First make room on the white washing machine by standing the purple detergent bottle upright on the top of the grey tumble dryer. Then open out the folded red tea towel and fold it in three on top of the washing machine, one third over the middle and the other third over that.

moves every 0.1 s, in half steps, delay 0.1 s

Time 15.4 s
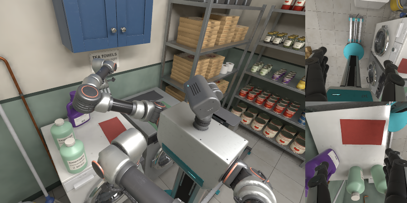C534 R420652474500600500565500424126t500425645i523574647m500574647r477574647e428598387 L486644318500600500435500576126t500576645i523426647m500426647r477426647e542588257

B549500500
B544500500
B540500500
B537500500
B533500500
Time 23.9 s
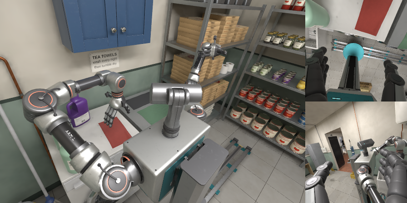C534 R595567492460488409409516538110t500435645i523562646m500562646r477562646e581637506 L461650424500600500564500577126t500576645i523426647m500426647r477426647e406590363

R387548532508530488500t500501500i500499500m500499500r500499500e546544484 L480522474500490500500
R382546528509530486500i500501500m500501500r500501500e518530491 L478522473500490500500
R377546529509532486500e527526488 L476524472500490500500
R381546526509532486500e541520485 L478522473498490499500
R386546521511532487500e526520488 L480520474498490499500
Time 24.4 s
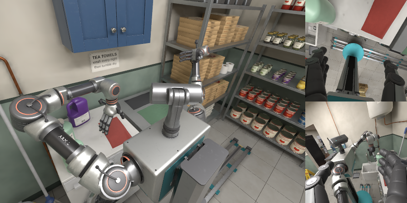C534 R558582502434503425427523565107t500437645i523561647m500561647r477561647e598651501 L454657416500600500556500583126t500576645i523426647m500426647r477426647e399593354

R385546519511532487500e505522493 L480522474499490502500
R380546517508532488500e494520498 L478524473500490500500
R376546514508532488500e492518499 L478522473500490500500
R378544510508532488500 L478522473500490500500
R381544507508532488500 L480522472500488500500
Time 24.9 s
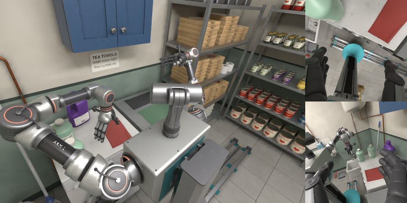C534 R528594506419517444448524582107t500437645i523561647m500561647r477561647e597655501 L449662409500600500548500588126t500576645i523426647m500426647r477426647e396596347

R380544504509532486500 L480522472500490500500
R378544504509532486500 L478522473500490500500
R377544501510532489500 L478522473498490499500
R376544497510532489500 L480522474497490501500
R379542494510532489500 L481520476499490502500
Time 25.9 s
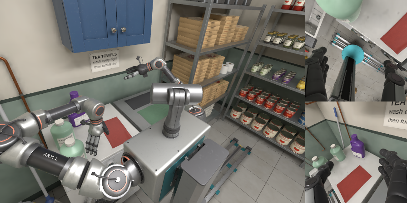C534 R457623504411546502509512599107t500437645i523561647m500561647r477561647e570653505 L439673397500600500532500595126t500576645i523426647m500426647r477426647e389603332

R377540476510530489500e389482495 L498504495
R378540474510530491500 L499502497
R377540471508528490500
R377540469507524492500
R378538468506518494500
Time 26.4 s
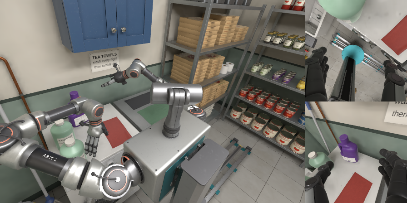C534 R427634498419554525532503595107t500437645i523561647m500561647r477561647e545649503 L439673396500600500532500595126t500576645i523426647m500426647r477426647e389604331

R378538466505512498500
R382538463502508501500
R396534465
R411528471501502503500e428502451
R437518480e449502463
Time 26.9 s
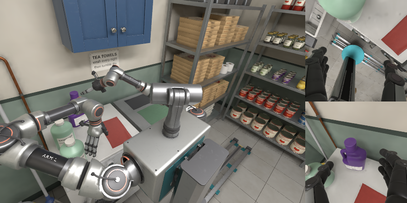C534 R397646489423555532539500592107t500437645i523561647m500561647r477561647e518647490 L439673396500600500532500595126t500576645i523426647m500426647r477426647e389603331

R460508488e470498477
R480500495e485498488
hold
L500500500500498500500
hold
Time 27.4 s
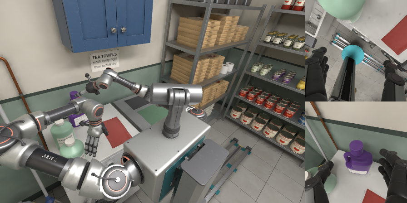C534 R389648486423554533539500592107t500437645i523561647m500561647r477561647e510647484 L439673396500600500532500595126t500576645i523426647m500426647r477426647e389604331

hold
R490506505t500503500i500498500m500497500r500497500
R477516511t500506500i500496500m500495500r500495500
R460526518t500505500i500496500
R445536523i500496500m500495500r500495500
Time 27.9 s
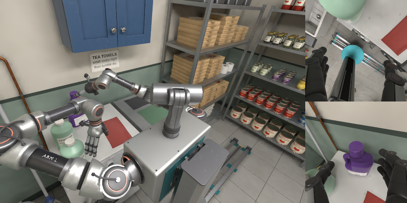C534 R384652489423554533539500592099t500441645i523558647m500558647r477558647e507647482 L439673396500600500531500595126t500576645i523426647m500426647r477426647e389604331

R442540526t500502500i500495500m500495500r500495500
R443536524502502501500t500502500m500495500r500495500
R450532521t500503500i500495500m500495500r500495500
R455530518t500503500i500495500m500495500r500495500
R468522514500500500500t500504500i500495500m500495500r500495500
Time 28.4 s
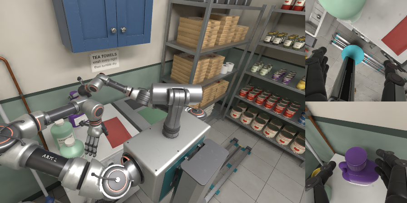C534 R369662495423555533540500592089t500443645i523552647m500551647r477551647e496645471 L439673396500600500531500595126t500576645i523426647m500426647r477426647e389604331

R480514510t500504500i500495500m500495500r500495500
R490506505t500504500i500495500m500495500r500495500
R497502501t500504500i500495500m500495500r500495500
Rt500505500i500495500m500495500r500495500
R497500501t500505500i500495500m500495500r500495500
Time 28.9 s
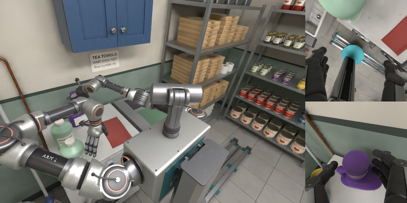C534 R367664496423555533540500592077t500449645i523545647m500543647r477543647e494643467 L439673396500600500531500595126t500576645i523426647m500426647r477426647e389604331

Rt500505500i500495500m500495500r500495500
R498500499t500505500i500495500m500495500r500495500
R500502500t500505500i500495500m500495500r500495500
Rt500504500i500495500m500495500r500495500
R499502502t500505500i500495500m500495500r500495500
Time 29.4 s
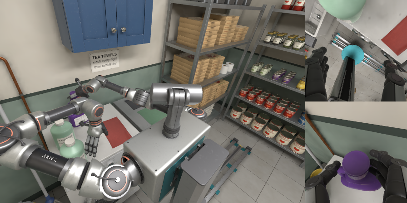C534 R366664496423555533540500592064t500455645i523538647m500536647r477536647e493643467 L439673396500600500531500595126t500576645i523426647m500426647r477426647e389604331

Rt500505500i500495500m500495500r500495500
R498500499t500505500i500495500m500495500r500495500
Rt500505500i500495500m500501500r500501500
R498500499t500505500i500495500m500501500r500501500
Rt500505500i500495500
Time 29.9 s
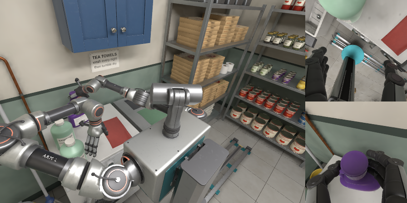C534 R366664497423555533540500592056t500461645i523531647m500534647r477534647e493642466 L439673396500600500531500595126t500576645i523426647m500426647r477426647e389604331

Rt500499500i500495500
Ri500495500
Rt500506499i500497499m500497499r500497499
Rt500521496i500492498m500490499r500490499
Rt500533490i500487496m500484497r500484497
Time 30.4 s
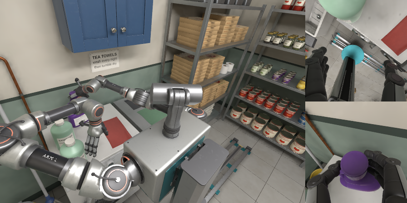C534 R366664497423555533540500592052t500462645i523527647m500533646r477533646e493642466 L439673396500600500531500595126t500576645i523426647m500426647r477426647e389604331

Rt500535488i500484495m500483496r500483496 Li500495498r500495498
Rt500534488i500482495m500481496r500481496 Li500487494r500487494
Li500481490r500481490
Li500484491r500484491
Li500487491r500487491
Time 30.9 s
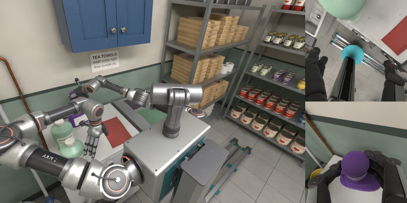C534 R366664497423555533540500592050t500464644i523527647m500532646r477532646e493642466 L439673396500600500531500595126t500576645i523409638m500426647r477409638e389604331

Li500489492r500489492
Li500492493r500492493
hold
hold
R502492501
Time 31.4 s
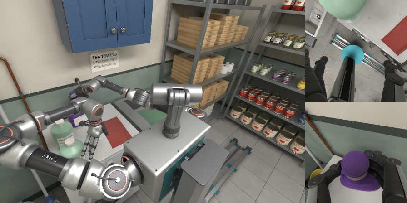C534 R366664497423555533540500592050t500464644i523527647m500532646r477532646e493642466 L439673396500600500531500595126t500576645i523399630m500426647r477399630e389604331

R506482502
R521466507499502502500
R540456512499506502500 L501498503
R567458521500510500500 L501496509
R587468529500512500500e563526567 L499494515
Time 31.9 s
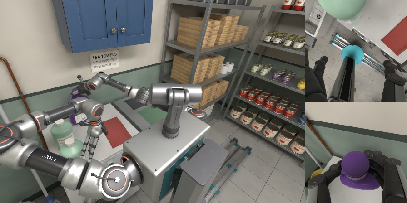C534 R374656500425554537544500590050t500465644i523527646m500532647r477532647e500643475 L439673397500600500531500595126t500576645i523398629m500426647r477398629e389604331

R598482535500516500500e570530565 L496490524
R600492535500518500500 L493486532
R599496533501518498500 L493486532
R601498533499518497500 L493486532e509488522
R601494533498518499500 L492486533
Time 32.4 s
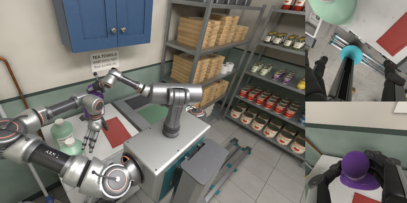C534 R399654508431554548557500582050t500465644i523527647m500532647r477532647e516649489 L437670404500600499532501595126t500576645i523398629m500426647r477398629e390602336

R601494533500518500500 L494486534
R600496535500518500500 L495488532
R600498535498518499500 L493488532
R600496535498518499500 L491486533
R600494535501520498500 L492486533
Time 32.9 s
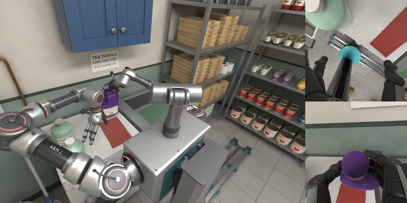C534 R430654519440554559571501571050t500465644i523527647m500532647r477532647e541652501 L435666415500600499531500595126t500576645i523398629m500426647r477398629e392600343

R603496534501520498500e570504518 L493486532
R602496536500518500500e571504514 L493486532
R600496535500518500500e576504512 L492486533
R600496535498520499500e575500509 L492486533
R600496535498520499500e574494507 L492488533502502501500
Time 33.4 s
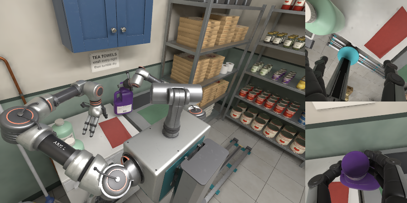C534 R458653529452554569582500557050t500465644i523527647m500532647r477532647e562653505 L432662424500600499531500595126t500576645i523398629m500426647r477398629e395599350

R600496535501518498500 L492488533
R599496533501518498500 L494488536
R599496533500518500500 L494490540
R600498535500518500500 L493494544
R600500535498520499500 L493498549
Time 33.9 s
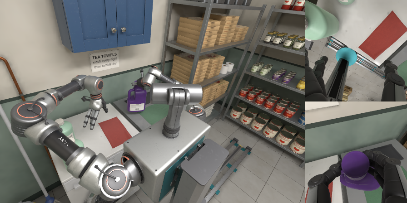C534 R486653539465554576591500542050t500465644i523527647m500532647r477532647e585650505 L430659435500600500532500595126t500576645i523398629m500426647r477398629e398599358

R598498535498520499500 L493500550
R598500535500518500500 L493498550
R599500533501518498500 L493498550e523498538
R601498533501518498500 L493498549
R599498533500518500500 L493498549
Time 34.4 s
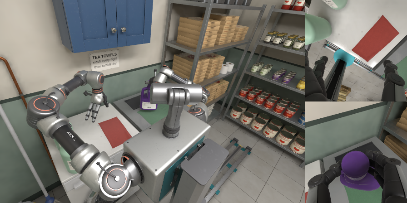C534 R514654549479554581597500525050t500465644i523527647m500532647r477532647e607645499 L428659449500600500532500595126t500576645i523398629m500426647r477398629e404600370

R599498533500520500500 L493498550
R598498535500520500500 L493498550
R599500533500518500500 L493498550
R599500533500518500500t500533489m500481495r500480494 L493498550
R601498533500518500500 L493498549
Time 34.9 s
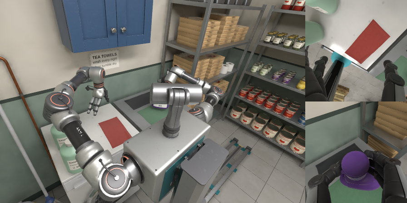C534 R542654559494554584600500507050t500465644i523527647m500532647r477532647e625637489 L426659464500600500532500595126t500576645i523398629m500426647r477398629e412604382

R599498533500518500500 L493498550
R598498535501518498500 L492498552
R598498535500518500500 L493500550
R599502533500518500500 L493500549
R597508532500518500500 L494498540
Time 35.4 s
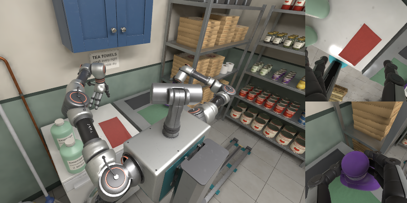C534 R570654569508554584600500490050t500464644i523527647m500532646r477532646e637628478 L424658478501600500532500595126t500576645i523398629m500426647r477398629e424609395

R589516529500516500500 L496498530
R572524523500512500500 L496498518
R553528517500508500500 L497500508
R529528508
R510522501
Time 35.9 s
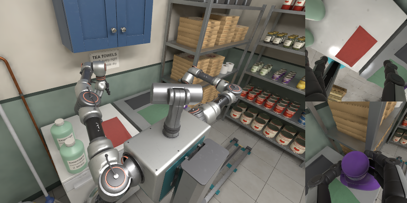C534 R588661575516555582598500481050t500464644i523527647m500532646r477532646e641624473 L424658483500600500532500595126t500576645i523398629m500426647r477398629e431612400

R503512499
R499508497
hold
hold
hold
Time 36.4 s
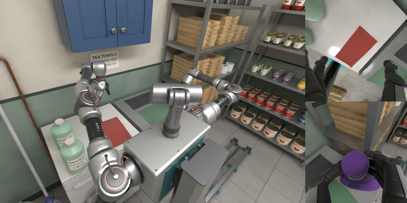C534 R588664575516554582598500481050t500464644i523527647m500532646r477532646e641623473 L423658483500600500532500595126t500576645i523398629m500426647r477398629e431612400

hold
Rt500517496i500491498m500490498r500490498 Lt500495500m500506500
Rt500501500i500499500m500499500r500499500 Lt500489500m500511500
Rt500499500i500501500m500501500r500501500 Lt500489500m500512500
Rt500499500i500502500m500502500r500502500 Lt500490499m500511499
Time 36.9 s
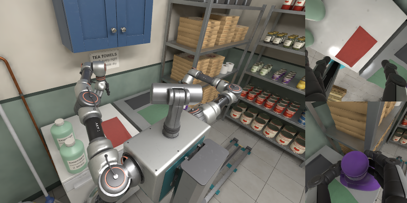C534 R588664575516555582598500481054t500462645i523527647m500533646r477533646e641623473 L423658483500600500532500595112t500566646i523398629m500436647r477398629e431612400

Rt500499500i500502500m500502500r500502500 Lt500492500m500511500
Rt500499500i500503500m500503500r500503500 Lt500493500m500504500
Rt500492500i500512500m500508500r500508500 Lt500494500m500504500
Rt500485500i500519500m500513500r500513500 Lt500499500m500506500
Rt500481499i500519499m500514500r500514500 Lt500491501i500503503m500524499r500503503
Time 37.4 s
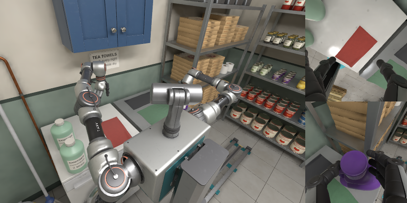C534 R588664575516555582598500481064t500457645i523535647m500539647r477539647e641623473 L423658483500600500532500595094t500558646i523398629m500445647r477398629e431612400

Rt500490500i500512499 Lt500500499i500499500m500501500r500499500
Rt500498500 Lt500497499m500501500
Ri500502500 Lt500500499m500489500
Rt500503500 Lm500493500
hold
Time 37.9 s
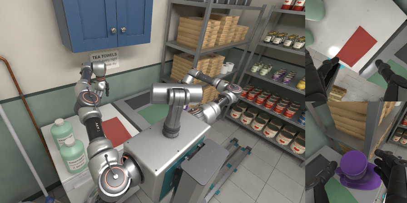C534 R588664575516555582598500481086t500447645i523550646m500550646r477550646e641623473 L423658483500600500532500595088t500555645i523398630m500449647r477398630e431612400

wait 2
R501500498
hold
R499498496
R498496493
R495488483e507502492
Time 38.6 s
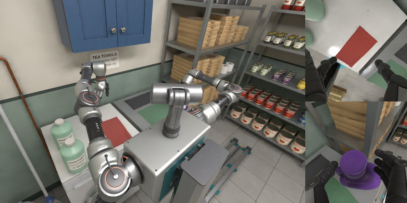C534 R588664575516555582598500481085t500448645i523550646m500550646r477550646e641623472 L423658483500600500532500595090t500554645i523399630m500447647r477399630e431612400

R494478470
R492470457
R488466445
R480468438496498499500
R468476436491494497500
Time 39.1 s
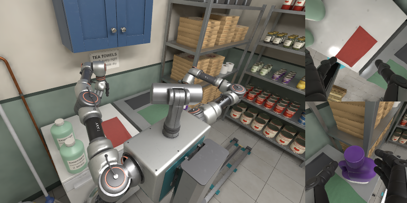C534 R586657565516554582598500481085t500448645i523550646m500550646r477550646e644621468 L423658483500600500532500595090t500554645i523399630m500447647r477399630e431612400

R454484433484488497500
R442494429480484495500
R435498426479482495500
R433500425477482494500 L500502500
R427508436475480493500 L504510499
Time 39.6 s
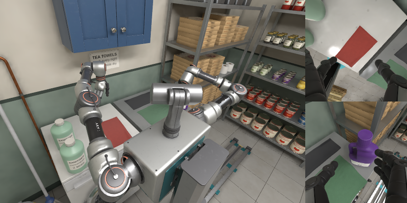C534 R571653543509566574600493494085t500448645i523550646m500550646r477550646e643621470 L423658483500600500532500595090t500554645i523399630m500447647r477399630e431612400

R420518457475480493500 L510522497
R411526475475480493500 L514536496
R407534486474480495500 L517546495500498500500
R405536492476480496500e413568571 L517548493
R405536492477480494500e408558563 L517548493
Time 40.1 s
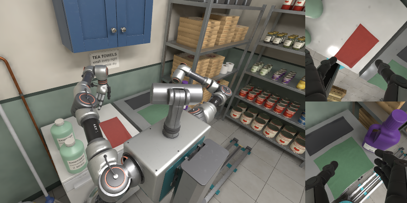C534 R548660533500582558598489515085t500448645i523550646m500550646r477550646e624638490 L427667482500600500532500595090t500554645i523399630m500447647r477399630e426614398

R406534490477480494500 L520548492
R405536492477480494500 L520550492
R405536492477480494500e410522538 L519550494
R405538492477480494500e417496532 L519548494
R405534492479482495500e420488527 L519546494498498499500
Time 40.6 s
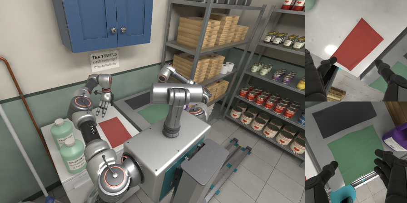C534 R521670530497593537592489537085t500448645i523550646m500550646r477550646e598646502 L432681480500600500531500595090t500554645i523399630m500447647r477399630e422619397

R408534491479482495500e412498522 L519548494
R407536493476480496500e416500517 L522550493
R405538494476480496500e409502512 L519550494
R407536493477480494500 L519550494
R407536493479480495500 L519548494
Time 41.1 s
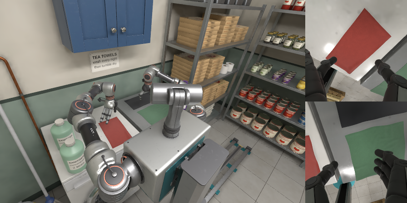C534 R495681528498599514583494555085t500448645i523550646m500550646r477550646e572647506 L438694478500600499531501595090t500554645i523399630m500447647r477399630e422625398

R420530493482484498500 L517540493
R441522494486488497500 L512530496501498498500
R467514497492492499500 L507516498
R488506498 L505506498
L503502499
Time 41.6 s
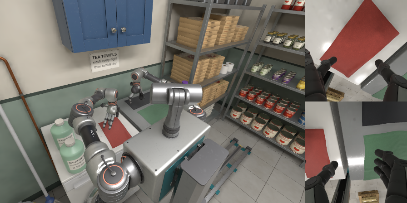C534 R478687526501600500576499565085t500448645i523550646m500550646r477550646e556648505 L441703477501600500530500595090t500554645i523399630m500447647r477399630e422628398

hold
hold
R499504502 L498504499
R500516500e500516500 L500516500e502510501
R500534500e500532500 L500532500e502526501
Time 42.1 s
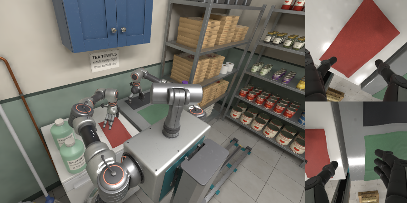C534 R478687526500600500576500565085t500448645i523550646m500550646r477550646e556648505 L441703477501600500530500595090t500554645i523399630m500447647r477399630e422629398

R499546502e500542500 L500546500e500540500
R499546502e500542500 L499548502e500544500
R500542500e500540500 L499542502e500542500
R500538500e500536500 L500536500e500538500
R501534498e500536500 L501534498e500536500
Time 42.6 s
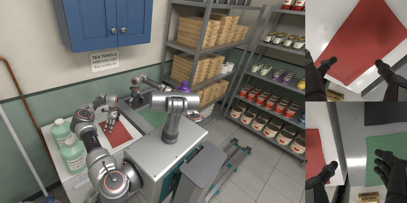C534 R478700526500600500576500565085t500448645i523550646m500550646r477550646e557661505 L441716477501600500530500595090t500554645i523399630m500447647r477399630e422641398

R500532500e500536500 L500532500e500534500
R500524500e497530501 L500524500e501528498
Le500514500
hold
hold
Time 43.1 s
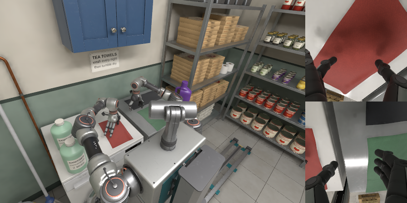C534 R478706526500600500576500565085t500448645i523550646m500550646r477550646e556667505 L441722477501600499530500595090t500554645i523399630m500447647r477399630e422647398

hold
R499502502
Rt500499500i500502500m500501500r500502500
Rt500495502i500512500m500506501r500512500
Rt500486502i500527497m500514501r500527497
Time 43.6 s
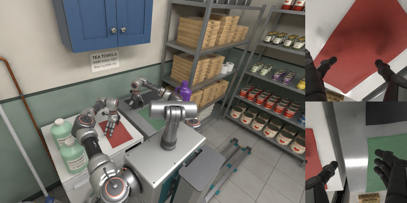C534 R478706526500600500576500565086t500447645i523551646m500551647r477551647e556667505 L441722477501600500530500595090t500554645i523399630m500447647r477399630e422647398

Rt500483501i500540489m500519500r500539489
Rt500485500i500535486m500517499r500535486
Ri500523488r500523488
Rt500492499
Ri500505496r500505497
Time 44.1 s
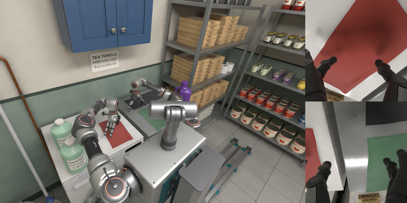C534 R478706526500600500576500565126t500429646i523595635m500573647r477595635e556667505 L441722477501600500530500595090t500554645i523399630m500447647r477399630e422647398

Rt500497499i500505496r500504497
Rt500504499m500495500r500504497
Rt500510499m500489500 L499506502
Rt500511499m500488500 L499510502501502503500
Rt500510500m500489500 L500512500
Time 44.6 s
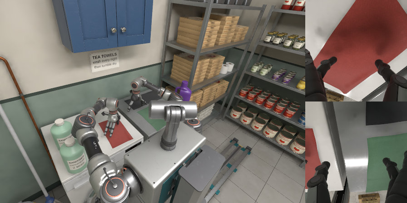C534 R478706526500600500576500565116t500432645i523602629m500566647r477603629e556667505 L441722477500600500530500595090t500554645i523399630m500447647r477399630e422647398

Rt500508500m500489500 L500512500
Rt500507500m500488500 L500510500
Rt500506500m500488500 L500510500
Rt500507499m500488500 L500510500
Rt500507499m500488500 L500510500
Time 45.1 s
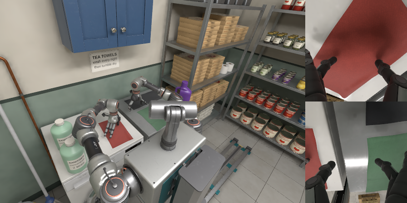C534 R478706526500600500576500565091t500442646i523602629m500550647r477603629e556667505 L441725477499600500531500595090t500554645i523399630m500447647r477399630e422648398

Rt500508500m500488500 L500508500
Rt500509500m500488500 L500508500
Rt500509500m500494500 L500510500
Rt500510500m500495500 L500500500
Rt500509500m500496500
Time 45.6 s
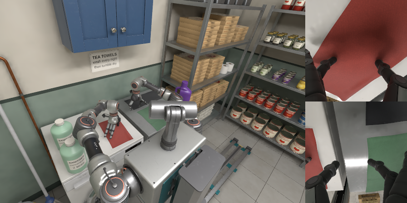C534 R478706526500600500576500565064t500452645i523602629m500534647r477603629e556667505 L441727477499600500531500595090t500554645i523399630m500447647r477399630e422650398

Rt500509500
Rt500511500
Rt500503500i500498502m500494499r500498501
Rt500502500i500495504m500494499r500496503
Rt500502499i500494505m500494499r500494505
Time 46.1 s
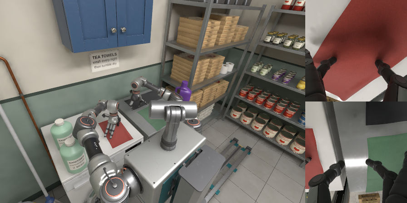C534 R478706526500600500576500565046t500464645i523602630m500528646r477601630e556667505 L441727477499600500531500595090t500554645i523399630m500447647r477399630e422649398

Rt500501500i500500501m500503501r500500501 L496502501500504500500
Rt500504500i500504497m500504501r500504497 L490502503500510500500
L481502510500520500500m500501500
Rm500502500 L475502517500528500500
L471504517501534498500
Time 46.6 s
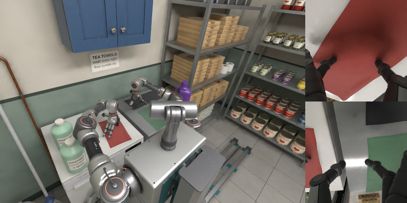C534 R478706526500600500576500565043t500467645i523603629m500528647r477603629e556667505 L438727478499600500541500591089t500554645i523399630m500447647r477399630e423651399

L471504517501536498500
L469504517502536501500t500501500
L471504517502536501500
L478504514500536500500
L487504508500536500500
